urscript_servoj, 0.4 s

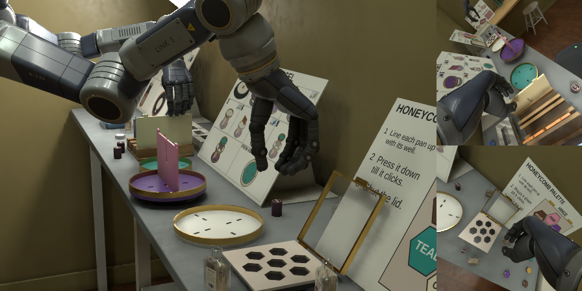R joints 23 76 40 51 -18 -102 -57, 563 -508 204, -17 -2 -99, 97 16 -17, 15, tips 15 32 124, 21 62 126, 4 62 125, -13 63 121, -28 65 109. L joints 50 73 -70 65 102 -92 -75, 526 259 134, 0 0 -100, -2 100 0, 20, tips 15 -29 125, 21 -64 125, 4 -64 125, -12 -65 122, -28 -67 109. Torso joints 555. Base. Camera 317 -1242 431, 21 94 -25, 98 -22 0
servoj([0.3931, 1.3253, 0.6978, 0.8943, -0.3183, -1.7821, -0.9966]) # right
rq_move(214) # right
set_thumb([0.015, 0.032, 0.124]) # right
set_index([0.021, 0.062, 0.126]) # right
set_middle([0.004, 0.062, 0.125]) # right
set_ring([-0.013, 0.063, 0.121]) # right
set_little([-0.028, 0.065, 0.109]) # right
servoj([0.8710, 1.2791, -1.2205, 1.1303, 1.7838, -1.5986, -1.3154]) # left
rq_move(202) # left
set_thumb([0.015, -0.029, 0.125]) # left
set_index([0.021, -0.064, 0.125]) # left
set_middle([0.004, -0.064, 0.125]) # left
set_ring([-0.012, -0.065, 0.122]) # left
set_little([-0.028, -0.067, 0.109]) # left
set_torso([0.555])
set_base([0.000, 0.000, 0.0000])

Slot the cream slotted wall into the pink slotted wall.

rq_move(213) # right
set_index([0.021, 0.062, 0.125]) # right
set_middle([0.004, 0.063, 0.125]) # right
set_ring([-0.013, 0.062, 0.121]) # right
servoj([0.8693, 1.2330, -1.2359, 1.1170, 1.7499, -1.5702, -1.3488]) # left
rq_move(201) # left
set_thumb([0.014, -0.029, 0.125]) # left
